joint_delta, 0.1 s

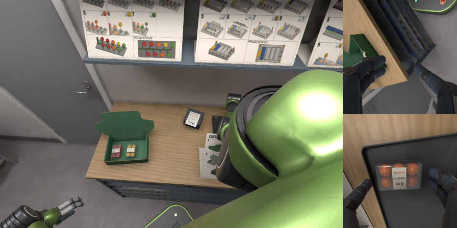R joints 59 34 39 -9 -111 -14, 325 -657 930, 1 -2 -100, 70 -71 2, 100, tips 0 -59 146, 12 58 147, -12 59 147. L joints 19 -10 116 -4 -100 -103, 404 254 1036, 14 -56 -82, -5 82 -57, 50, tips 0 34 145, 12 -33 146, -12 -33 146. Torso joints 835. Base. Head -36 53. Camera 93 -47 1832, 49 -35 -80, -59 -81 0

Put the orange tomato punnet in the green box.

R505532415523547539501t500499500i500501500m500501499 L500500499500500500501t500500500i500499500m500500500 B500500500
